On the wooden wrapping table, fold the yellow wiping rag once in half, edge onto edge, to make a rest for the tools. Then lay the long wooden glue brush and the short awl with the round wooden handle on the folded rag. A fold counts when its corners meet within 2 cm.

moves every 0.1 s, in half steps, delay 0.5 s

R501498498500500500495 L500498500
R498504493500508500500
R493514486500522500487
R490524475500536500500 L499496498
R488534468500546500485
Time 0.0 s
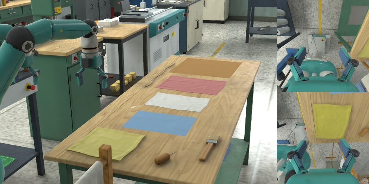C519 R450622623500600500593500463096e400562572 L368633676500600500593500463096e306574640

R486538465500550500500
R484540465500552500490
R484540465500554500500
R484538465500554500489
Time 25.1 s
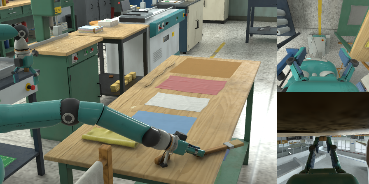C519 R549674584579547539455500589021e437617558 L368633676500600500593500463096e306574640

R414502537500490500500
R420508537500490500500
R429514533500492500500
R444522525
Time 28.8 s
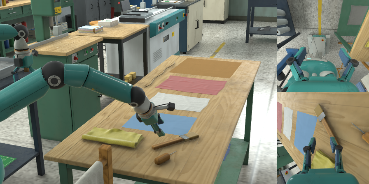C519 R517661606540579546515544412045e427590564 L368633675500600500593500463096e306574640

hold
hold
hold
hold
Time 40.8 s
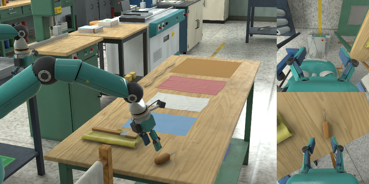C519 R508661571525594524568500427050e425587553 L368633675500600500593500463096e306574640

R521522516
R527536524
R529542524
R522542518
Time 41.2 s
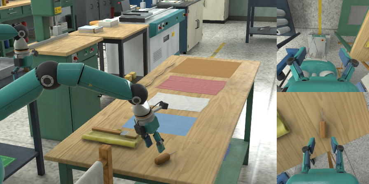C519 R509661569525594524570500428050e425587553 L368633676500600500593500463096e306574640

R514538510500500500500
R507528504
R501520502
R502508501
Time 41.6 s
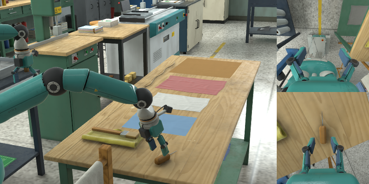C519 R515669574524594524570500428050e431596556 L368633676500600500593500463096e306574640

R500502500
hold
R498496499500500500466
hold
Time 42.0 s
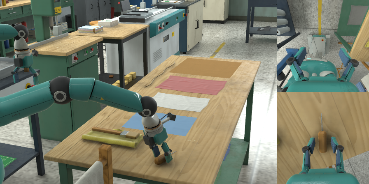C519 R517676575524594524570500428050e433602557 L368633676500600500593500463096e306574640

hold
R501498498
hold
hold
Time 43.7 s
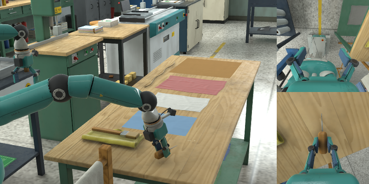C519 R517668575524594524570500428025e432599557 L368633676500600500593500463096e306574640

R466490528500520500500
R448484542500528500500
R438482548500534500500
R435482551500536500500
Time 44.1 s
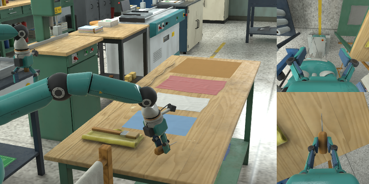C519 R517666575524594524570500428025e432599557 L368633676500600500593500463096e306574640

R434482553500538500500
R434484555499538502500
R434484553499538502500
R437488552502538501500
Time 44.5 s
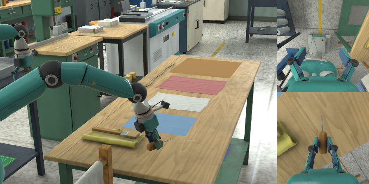C519 R507664584529594519554500416025e424584560 L368633676500600500593500463096e306574640

R437492552502538501500
R437500552501538502500
R437506552499540502500
R437508550500540500500
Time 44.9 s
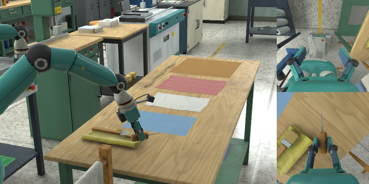C519 R492661596533594509529499404025e415574564 L368633676500600500593500463096e306574640

R437508550502538501500
R437508550502538501500
R439510550500538500500
R445516545500536500500
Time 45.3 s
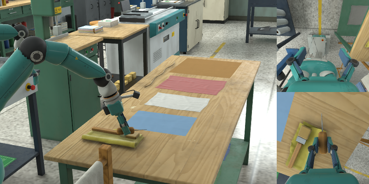C519 R479661608534594500500500400025e410570570 L368633676500600500593500463096e306574640

R451524539501530502500
R464534526501518502500
R479540515
R490534506
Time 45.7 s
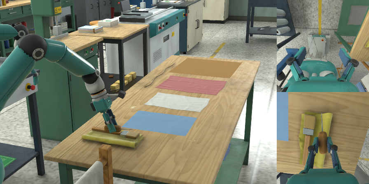C519 R466663619533594490472500404025e408570577 L368633676500600500593500463096e306574640

R498520501500500500514
R500508500
R500500500
hold
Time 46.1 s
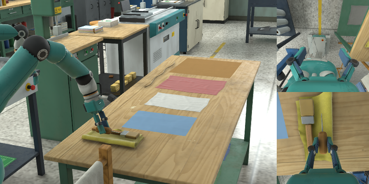C519 R458671625531594486458500409025e409573584 L368633676500600500593500463096e306574640

hold
hold
R498478499
R494456500500500500504
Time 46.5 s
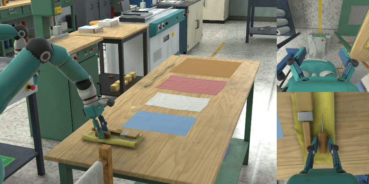C519 R457674626531594485458499409039e410575586 L368633676500600500593500463096e306574640

R486436496
R478426490500500500523
R468418481
R460418473500500500522
R463434474
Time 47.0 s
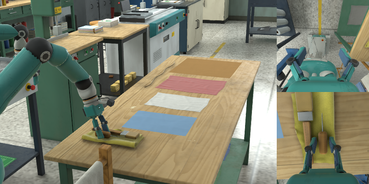C519 R457671626531594485458500409039e408572584 L368633676500600500593500463096e306574640

R474454481
R488476491
R497492497
hold
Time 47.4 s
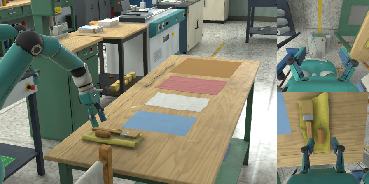C519 R452655623531594486459500409066e400564576 L368633676500600500593500463096e306574640

hold
hold
hold
hold
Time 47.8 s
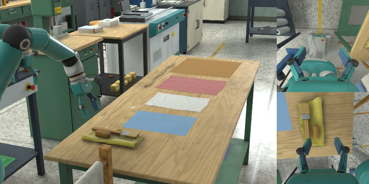C519 R447647620531594486459500409070e397561572 L368633676500600500593500463096e306574640

hold
hold
hold
hold
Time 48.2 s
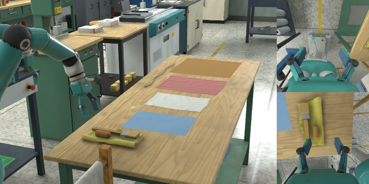C519 R447647620531594486459500409070e397561572 L368633676500600500593500463096e306574640

hold
hold
hold
hold
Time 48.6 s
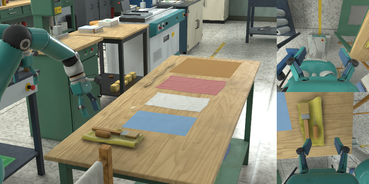C519 R447647620531594486459500409070e397561572 L368633676500600500593500463096e306574640

done
